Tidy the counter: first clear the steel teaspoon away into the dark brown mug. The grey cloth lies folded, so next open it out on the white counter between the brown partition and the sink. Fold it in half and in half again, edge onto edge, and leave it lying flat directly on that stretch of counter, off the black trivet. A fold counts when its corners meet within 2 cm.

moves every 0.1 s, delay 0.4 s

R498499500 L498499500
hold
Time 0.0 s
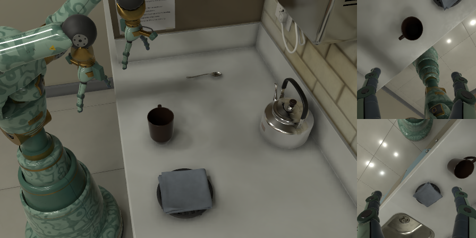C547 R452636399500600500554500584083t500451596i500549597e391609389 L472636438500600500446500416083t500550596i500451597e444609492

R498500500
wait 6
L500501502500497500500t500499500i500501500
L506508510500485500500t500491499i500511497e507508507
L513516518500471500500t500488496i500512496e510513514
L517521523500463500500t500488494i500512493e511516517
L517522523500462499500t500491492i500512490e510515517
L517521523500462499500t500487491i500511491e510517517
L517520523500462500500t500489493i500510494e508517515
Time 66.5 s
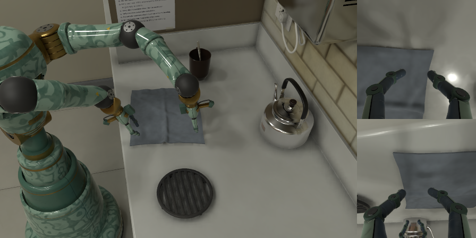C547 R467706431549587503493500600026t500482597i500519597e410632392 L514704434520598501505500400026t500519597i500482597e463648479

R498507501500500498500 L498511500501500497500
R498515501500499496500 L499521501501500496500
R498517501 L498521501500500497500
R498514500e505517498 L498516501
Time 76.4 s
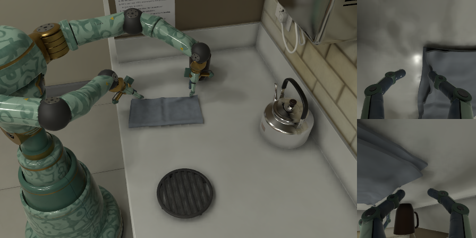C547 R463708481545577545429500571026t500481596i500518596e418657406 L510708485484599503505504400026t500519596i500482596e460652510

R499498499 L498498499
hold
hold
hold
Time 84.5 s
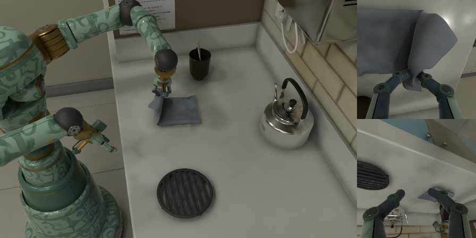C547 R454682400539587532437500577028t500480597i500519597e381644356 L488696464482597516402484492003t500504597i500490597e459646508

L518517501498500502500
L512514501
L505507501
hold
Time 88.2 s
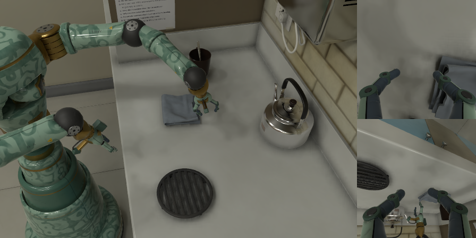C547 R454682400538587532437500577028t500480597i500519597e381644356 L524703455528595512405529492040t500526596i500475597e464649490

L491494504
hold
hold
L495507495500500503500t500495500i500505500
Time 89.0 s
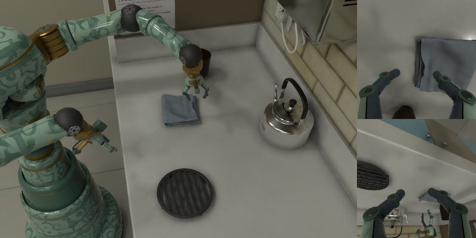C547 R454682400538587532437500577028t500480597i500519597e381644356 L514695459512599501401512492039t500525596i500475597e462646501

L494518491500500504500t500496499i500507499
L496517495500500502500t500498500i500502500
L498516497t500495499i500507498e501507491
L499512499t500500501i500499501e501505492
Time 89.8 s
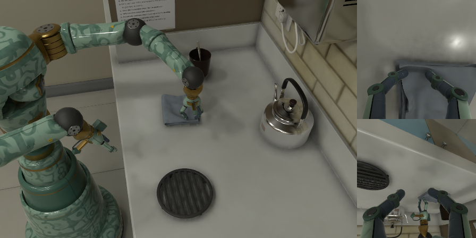C547 R454681400539587532437500577028t500480597i500519597e381644356 L511710452500600500400500492018t500515596i500486596e464653493

L499475512500500501500t500501500i500497501
L500479525500500503500i500499500
L502490537500500505500
L504497544499500507500
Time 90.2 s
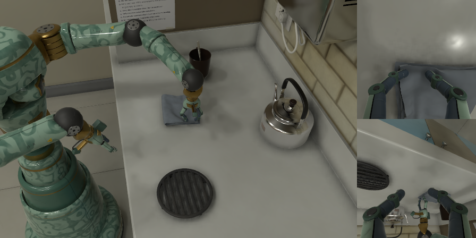C547 R454682400539587532437500577028t500480597i500519597e381644356 L510711452500600500400500492020t500516597i500485597e464653493

L504500544499500507500
L502504535500500505500
L500508523500500503500
L499511512
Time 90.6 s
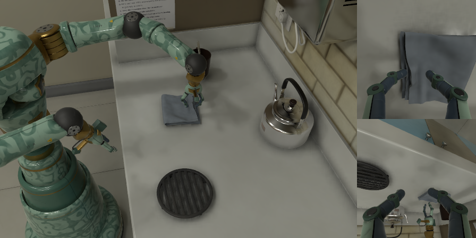C547 R454682400539587532437500577028t500480597i500519597e381644356 L512704466493600499401493492022t500517597i500484597e462651502

L498512506
L498513504
L498513504
L498507503
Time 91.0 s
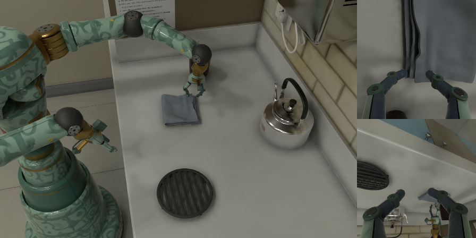C547 R454682400538587532437500577028t500480597i500519597e381644356 L512707477488599499401488492022t500517597i500484597e461653505

Lt500499500i500501500
L499500500t500494498i500508498
L500500500t500488496i500516494
L501500500t500485494i500520491
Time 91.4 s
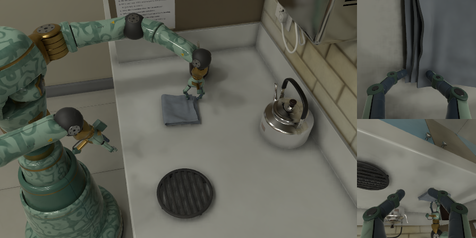C547 R454682400538587532437500577028t500480597i500519597e381644356 L512713479488599499401488492022t500517597i500484597e461655506

L501500500
Lt500490496i500513494
L499497500t500490496
L499490500
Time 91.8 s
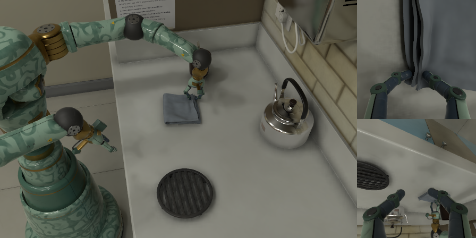C547 R454682400539587532437500577028t500480597i500519597e381644356 L513713479488599499401488492006t500510594i500493594e462656505

L499481499
L499472497500498497500t500496499i500506498
L501465494501496494500t500508501i500492502
L502461491501494492500t500516502i500483503e498480499
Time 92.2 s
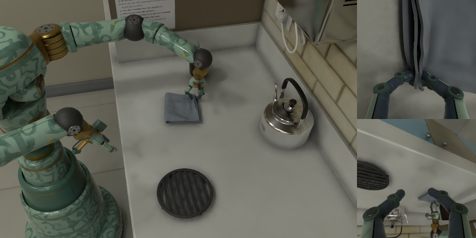C547 R454682400538587532437500577028t500480597i500519597e381644356 L514711479488599499401488492005t500509595i500493594e462656505

L502461490501494492500t500517501i500481502
L501474494501496494500t500511500i500486501
L499490498t500504500i500493500
Li500498500
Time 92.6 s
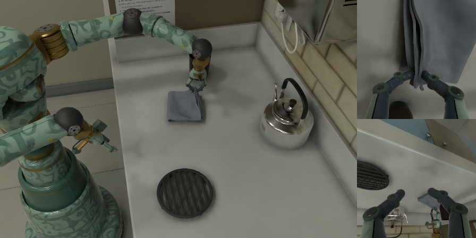C547 R454682400539587532437500577028t500480597i500519597e381644356 L515698477495600499401495487017t500515596i500488596e461649506

hold
L496501500500501500500t500494500i500506500
L482509502504504501500t500488500i500512500
L468517504508507501500t500488500i500512500
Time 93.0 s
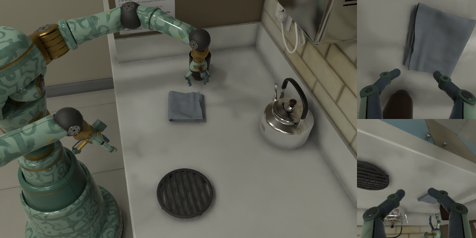C547 R454682400538587532437500577028t500480597i500519597e381644356 L516692475500600500401500483040t500526596i500475597e460646507

L461521505509509500500t500496499i500506499
L461522505509509500500t500492497i500513496
L469521504507507501500t500497499i500504499
L479519502505505501500t500492498i500510497
L488517501t500501502i500497502
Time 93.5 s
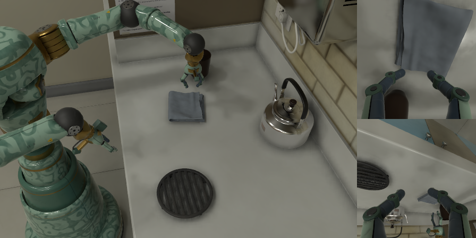C547 R454682400538587532437500577028t500480597i500519597e381644356 L509696476499600506401500489022t500516597i500483597e458646511

L494515500t500498500i500504499
L499510500t500504502i500495502
L502505500t500502501
L504501500
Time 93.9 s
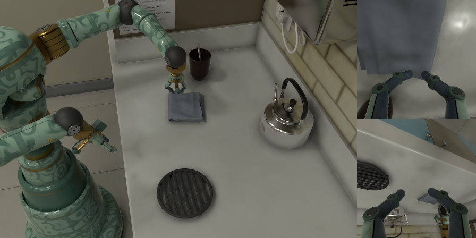C547 R454682400539587532437500577028t500480597i500519597e381644356 L497705478500599516400500500008t500511595i500491595e456649518

L505500500
L506499500
L505498500
L503498499
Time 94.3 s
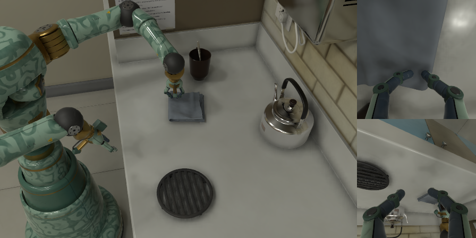C547 R454682400538587532437500577028t500480597i500519597e381644356 L496710478499599517400499500012t500512596i500489596e457651517

hold
hold
L498499500
L497499500501500499500
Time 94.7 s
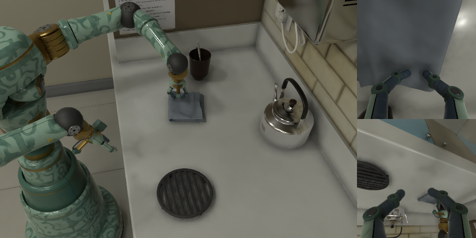C547 R454682400538587532437500577028t500480597i500519597e381644356 L499710478499599517400499500013t500512597i500488597e457651516

L491497500502500493500
L486496500503500488500
L487499500503500490500
L493503500
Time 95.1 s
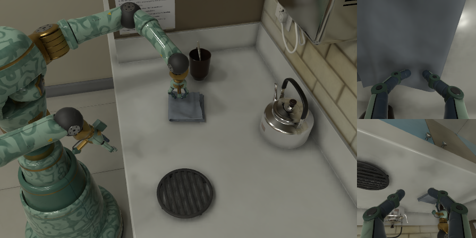C547 R454682400539587532437500577028t500480597i500519597e381644356 L499710478500598517400500500013t500512597i500488597e457651515

L499504500
L503503500500500499500
L504501500
L504499500
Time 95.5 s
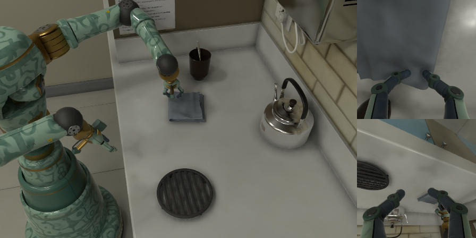C547 R454681400539587532437500577028t500480597i500519597e381644356 L495710478512597521401512500013t500512597i500488597e455650519

L505499499
L505499499
hold
hold
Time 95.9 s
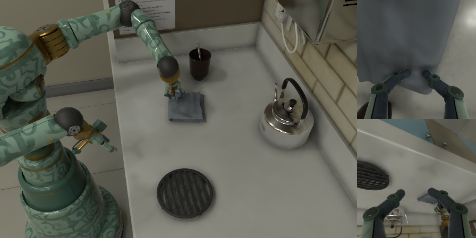C547 R454682400538587532437500577028t500480597i500519597e381644356 L497711478513597521401513500013t500512597i500488597e456651518

hold
L499491501
L499484500
L499481500500499500500
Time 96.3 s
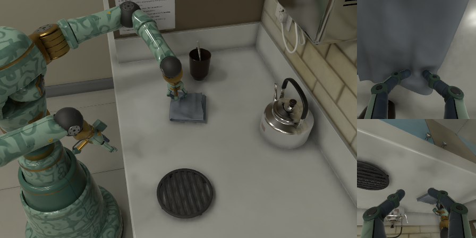C547 R454682400538587532437500577028t500480597i500519597e381644356 L499711478513597521401513500013t500512597i500488597e456651517

L500482500499497500500t500504500i500496500
L505486500496486497500
L509490500492474495500
L511493500491469494500
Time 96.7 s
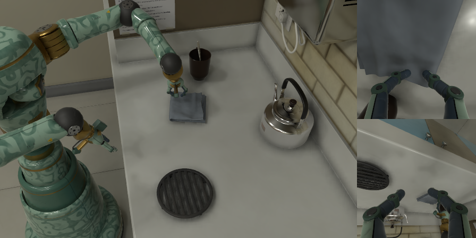C547 R454682400539587532437500577028t500480597i500519597e381644356 L499707478513597521401513500013t500512597i500488597e456650518

L512494500491468494500
L512494500491467494500
L512493500491467494500
L512494500490468495500
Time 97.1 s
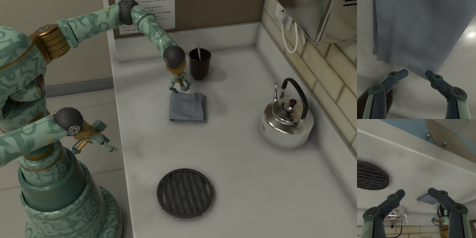C547 R454682400539587532437500577028t500480597i500519597e381644356 L502702478512598517405516474021t500516597i500485597e456649518

L512496499490468497500
L512498500490468498500
L512498500490467497500
L511498500490467497500
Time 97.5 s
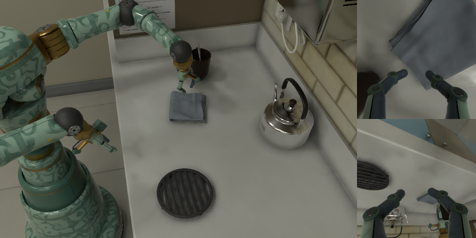C547 R454682400538587532437500577028t500480597i500519597e381644356 L509700478514599509434516426021t500516597i500484597e456649517

L510498500491470497500
L506499500494481498500
hold
hold
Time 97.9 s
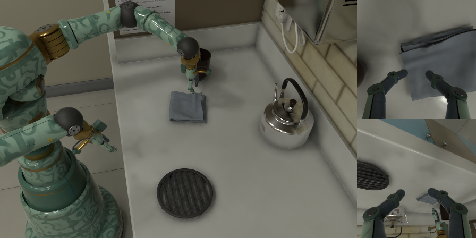C547 R454682400538587532437500577028t500480597i500519597e381644356 L515699478516599501477505403021t500516597i500484597e457650515

hold
L498515501501500502500e503502493
L497530502501500503500
L498530501
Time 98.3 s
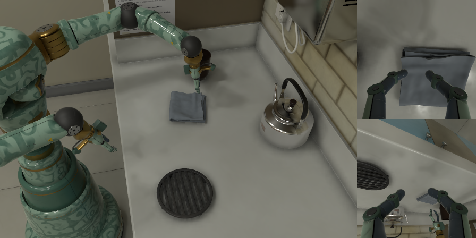C547 R454682400538587532437500577028t500480597i500519597e381644356 L517699478517598499494500400021t500516597i500484597e457651515

L498521500500501501500
L498510500
L498502500500500500500
hold
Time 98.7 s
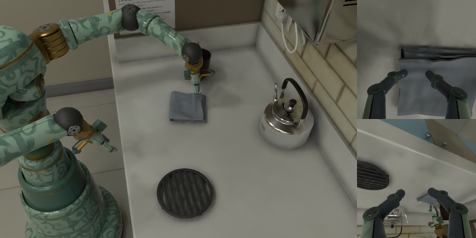C547 R454682400538587532437500577028t500480597i500519597e381644356 L517709479514599500494500400021t500516597i500484597e458653513

Li500499501
hold
L498500499
hold
L498500500
hold
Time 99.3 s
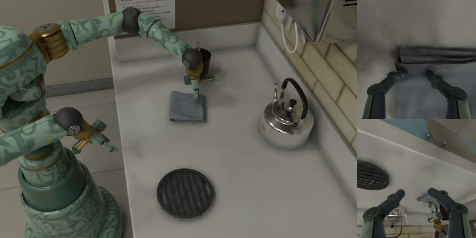C547 R454682400539587532437500577028t500480597i500519597e381644356 L516712478514599499493500400022t500516597i500484597e459654513

L499501500
Lt500495500i500505500
L498500500
Lt500494500i500505500
Lt500494500i500505500
Lt500494500i500505500
L499501500t500494500i500505500
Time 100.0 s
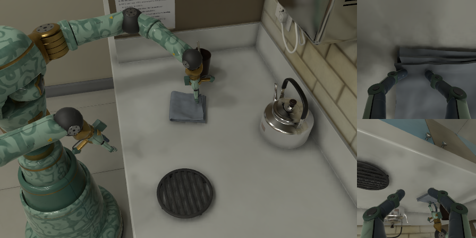C547 R454682400539587532437500577028t500480597i500519597e381644356 L517712478514599500493500400019t500514597i500485597e459654513

Lt500494500i500505500
Lt500494499i500505500
L498500500t500493499i500506500
Lt500493499i500504500
